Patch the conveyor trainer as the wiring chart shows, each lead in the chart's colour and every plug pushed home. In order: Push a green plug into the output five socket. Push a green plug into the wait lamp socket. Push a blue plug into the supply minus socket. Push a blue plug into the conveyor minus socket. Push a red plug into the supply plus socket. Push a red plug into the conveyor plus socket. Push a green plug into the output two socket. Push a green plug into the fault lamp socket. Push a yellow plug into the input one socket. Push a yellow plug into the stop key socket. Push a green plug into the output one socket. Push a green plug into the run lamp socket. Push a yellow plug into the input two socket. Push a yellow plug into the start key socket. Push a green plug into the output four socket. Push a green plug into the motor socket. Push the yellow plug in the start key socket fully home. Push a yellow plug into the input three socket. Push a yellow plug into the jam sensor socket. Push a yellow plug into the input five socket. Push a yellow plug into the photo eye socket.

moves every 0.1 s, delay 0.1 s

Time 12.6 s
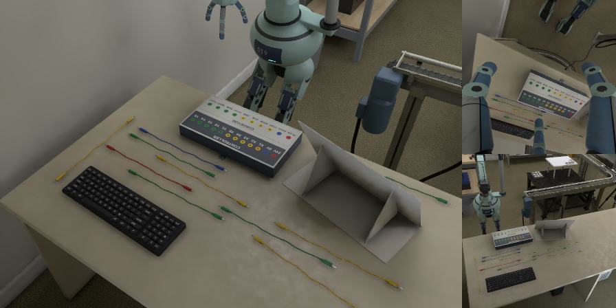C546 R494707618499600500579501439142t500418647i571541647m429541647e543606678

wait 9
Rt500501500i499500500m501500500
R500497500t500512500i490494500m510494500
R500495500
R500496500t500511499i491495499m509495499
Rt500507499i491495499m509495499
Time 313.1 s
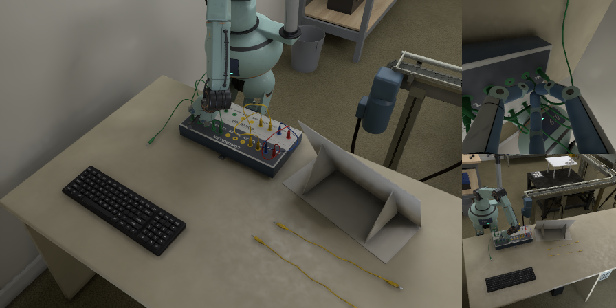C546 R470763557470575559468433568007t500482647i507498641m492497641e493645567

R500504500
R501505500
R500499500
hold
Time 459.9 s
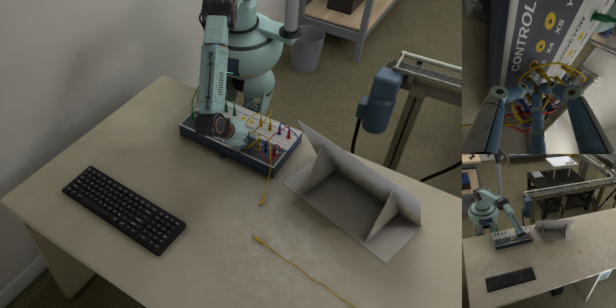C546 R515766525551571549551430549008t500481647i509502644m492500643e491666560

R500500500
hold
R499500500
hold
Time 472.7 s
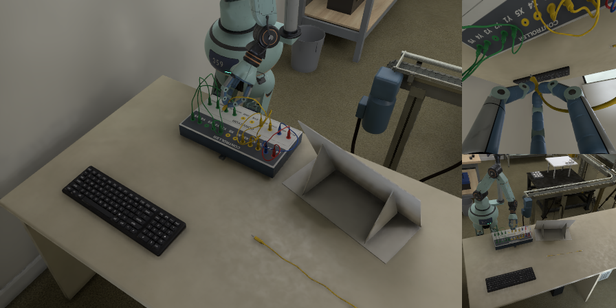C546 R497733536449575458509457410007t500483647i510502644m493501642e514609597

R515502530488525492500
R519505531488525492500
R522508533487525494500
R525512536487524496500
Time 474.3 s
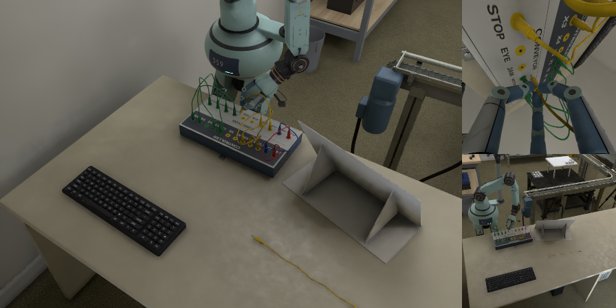C546 R512760563428566481440426469007t500483647i510502644m493501642e545633583

R501501500
R502503500501500502500
R503504500502500503500
R503505500503500503500
R502505500
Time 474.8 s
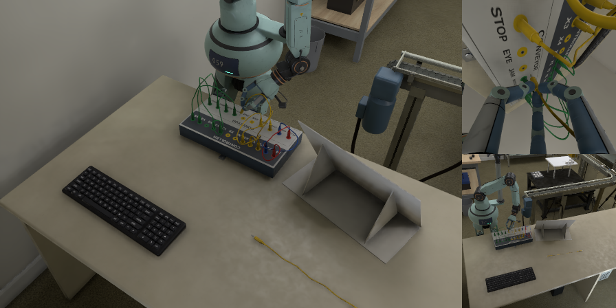C546 R512761563426565482442425468007t500483647i510502644m493501642e546635582

R500504500500500501500
R499503500
R500503500
R500503500
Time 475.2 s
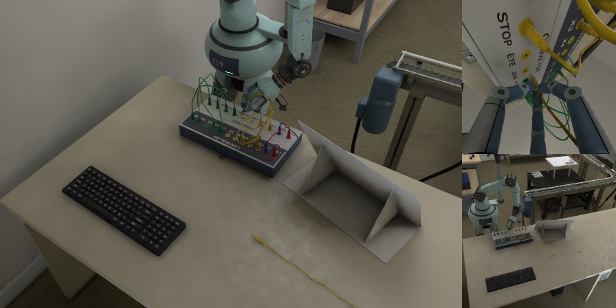C546 R513763563425564483443424467007t500483647i510502644m493501642e547638581

R501503500
R501504500
R501504500
R500503500
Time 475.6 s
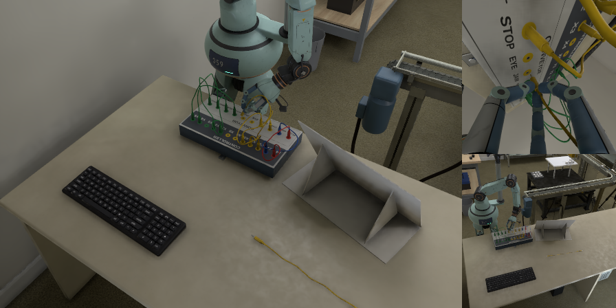C546 R513764563425564483443424467007t500483647i510502644m493501642e548639580

R500504501
R500505501
R499499500
hold
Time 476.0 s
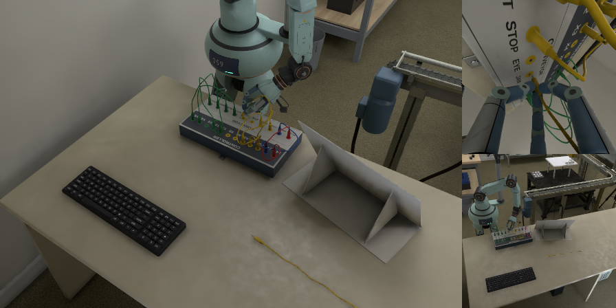C546 R514765563425564483443424467006t500484647i510502643m493501642e549640581

hold
hold
hold
hold
R499501500
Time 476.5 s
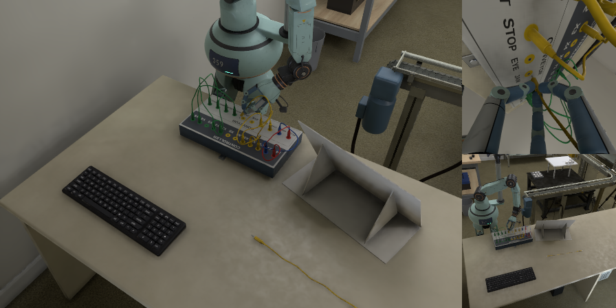C546 R513765563425564483443424467006t500484647i510502643m493501642e548640580

R499503500
R500504500
R501505500
R501506500
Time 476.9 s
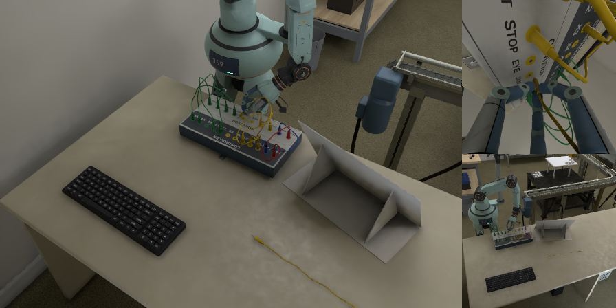C546 R513766563425564483443424467004t500483647i508502643m496501641e548641580

R501505500t500505498i493495495m510496493
R501505500t500504498i491496494
R501505500
R501504500m509497494
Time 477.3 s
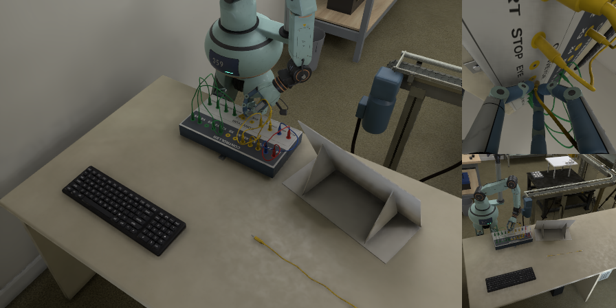C546 R513768563425564483443424467003t500482647i508502642m497500640e550643579

hold
Rt500503499
hold
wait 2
Rt500509500
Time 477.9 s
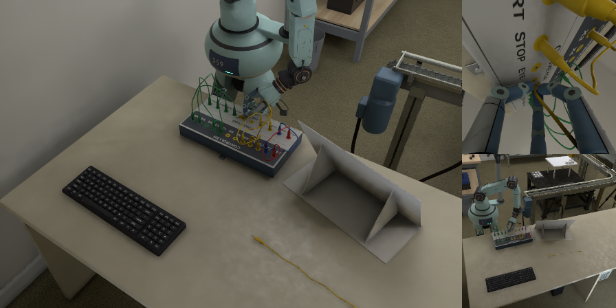C546 R514769563425564483443424467003t500483647i508502642m497500640e550644579

Rt500524490
Ri489496494
Rt500519489
Rt500513492i489490492m508496494
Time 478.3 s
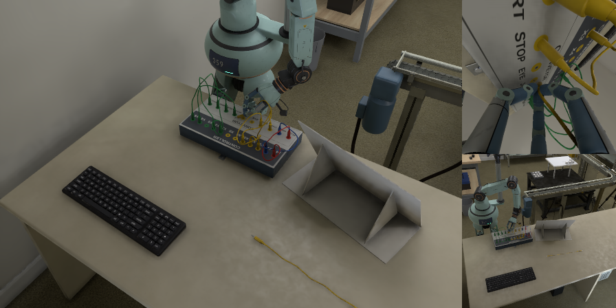C546 R514769563425564483443424467000t500493645i508507643m499502640e550644579

Rt500513492i490491493
hold
hold
hold
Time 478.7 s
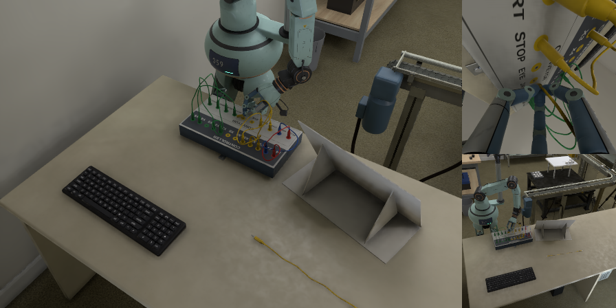C546 R514769563425564483443424467000t500493645i508507644m498503640e550644579

hold
hold
hold
hold
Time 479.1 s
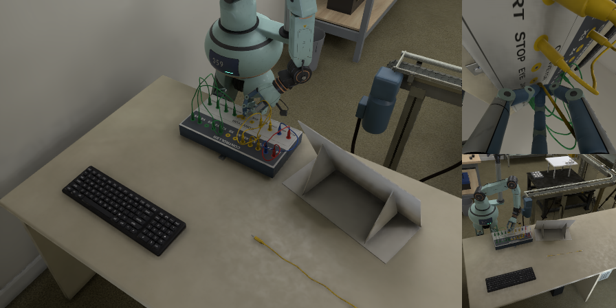C546 R514769563425564483443424467000t500493645i508507644m498503640e550644579

R500486500
R501471501501498500500
R500458502506490500500
R499451501512482501500
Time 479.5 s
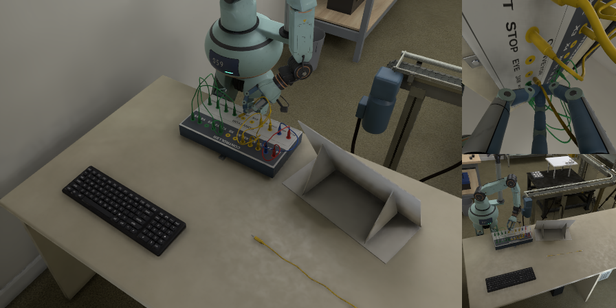C546 R514763563425564482444425466000t500494645i509505644m498504640e548638582

R495451495515479502500
R491458488516480502500
R486467479516481503500
R483476473516482505500
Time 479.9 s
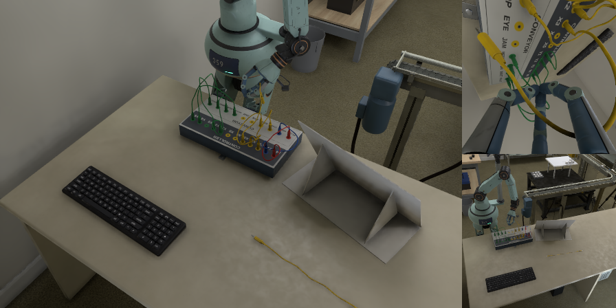C546 R511741560431568474461436434000t500494645i509503644m499504640e534615595

R482485471517483506500
R482491470518483507500
R482494470518481507500
R482495471519481507500
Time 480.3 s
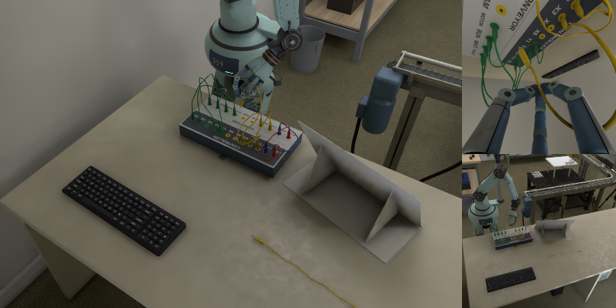C546 R504735549432569474483451415000t500494645i509503644m499504640e527613594

R482496472519480508500
R482499473518480508500
R483502474519480508500
R484504475519481509500
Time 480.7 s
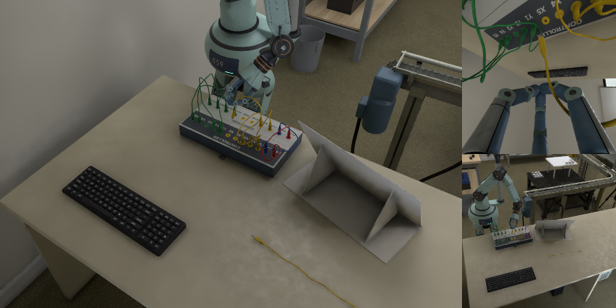C546 R496733537432568474514477404000t500494645i509503644m499504640e521615590

R484506476519481509500
R484508477519481508500
R485511478519481508500
R486513478520481508500
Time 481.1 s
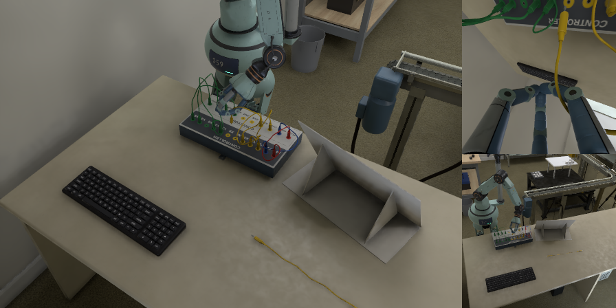C546 R489736526431567474542508410000t500494645i509503644m499504640e518620584

R486514479520481508500
R486516481519481508500
R486517481519481508500
R486518480520481508500
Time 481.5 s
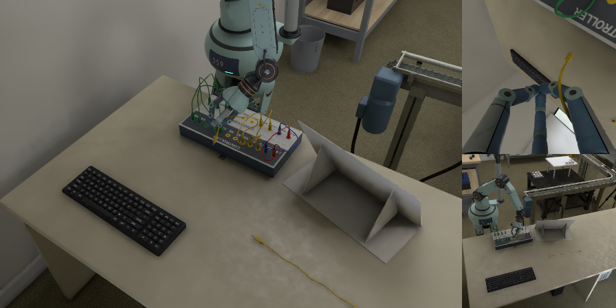C546 R483742517430566474562539432000t500494645i509503644m499504640e515628577

R486520480520482508500
R486522480520481508500
R486524481519481508500
R487528482519482508500
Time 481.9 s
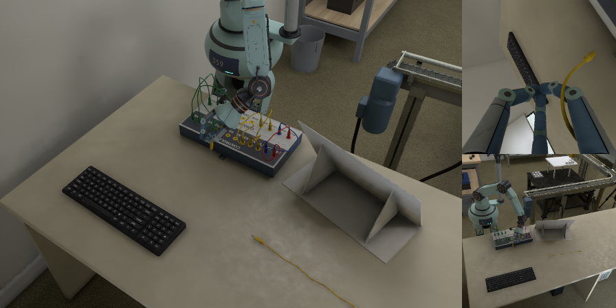C546 R476751508428565475570564466000t500494645i509503644m499504640e512638570

R488534484520482507500
R490536486520482507500
R492537490516485506500
R495534495511490504500
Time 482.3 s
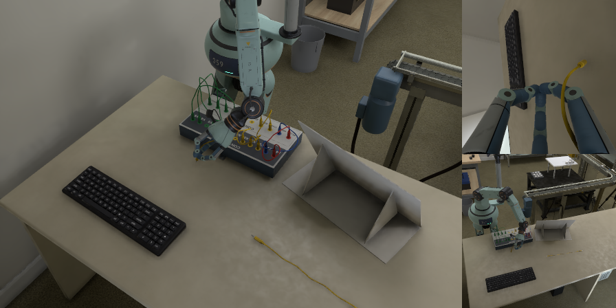C546 R471765501427564476565576506000t500494645i509503644m499504640e510652563

R497528497506495502500
R498521498
R499511499
hold
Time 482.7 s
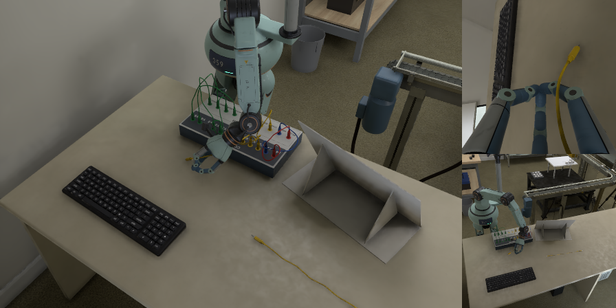C546 R469777499427564476561577520000t500494645i509503644m499504640e509664560

hold
hold
Rt500495500i507506503m488504506
Rt500476502i517512503m475511507
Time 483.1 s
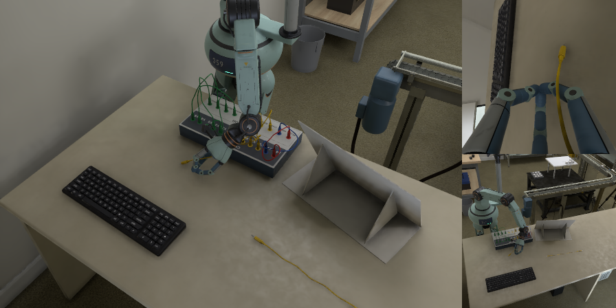C546 R469778499427564476561577520000t500494645i509503644m499504640e509664559

Rt500472502i521514503m471514506
Rt500476501
hold
Rt500496500
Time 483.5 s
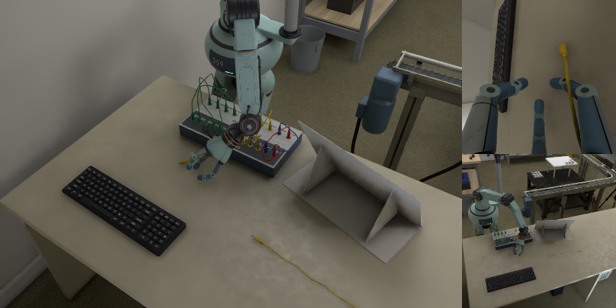C546 R469777499427564476561577520047t500468647i527516647m473516646e509664559

hold
hold
hold
hold
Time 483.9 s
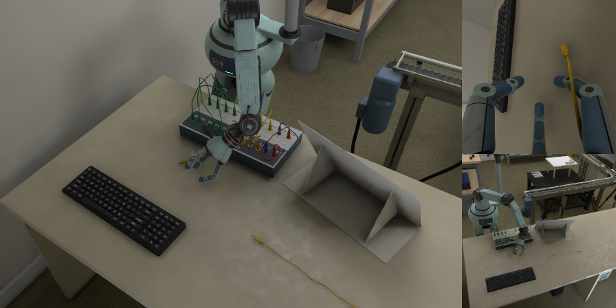C546 R469777499427564476561577520056t500464647i531518647m469518646e509664559

hold
R500501500501500498500
R500503500501500496500
R500503499502500494500
R501503499503500492500
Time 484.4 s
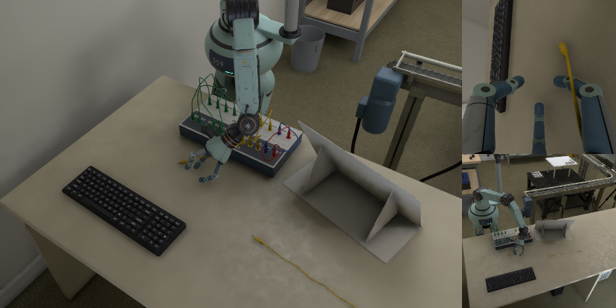C546 R469779499431568477565573521056t500464647i531518647m469518646e508664560

R503500498504503489500
R506496497504506486500
R509491496504506485500
R510487498503506485500
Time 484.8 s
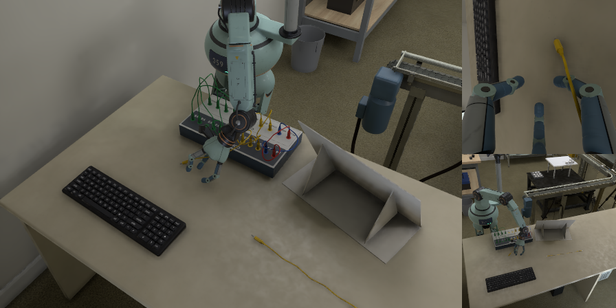C546 R472778498443581486579558520056t500464647i531518647m469518646e504659561

R510482498502507487500
R510478500502508490500
R508476502502508493500
R506475502501508496500
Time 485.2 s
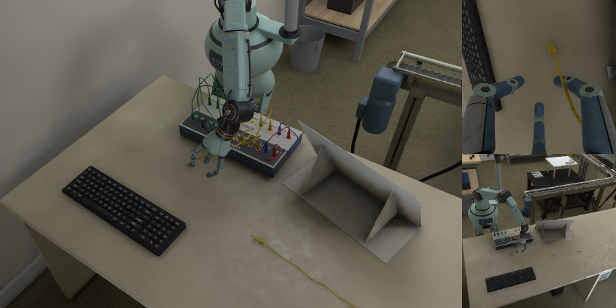C546 R476770498454589492588546513056t500464647i531518647m469518646e503654563

R502480503501507498500
R500485503501506499500
R499492502
R500497500
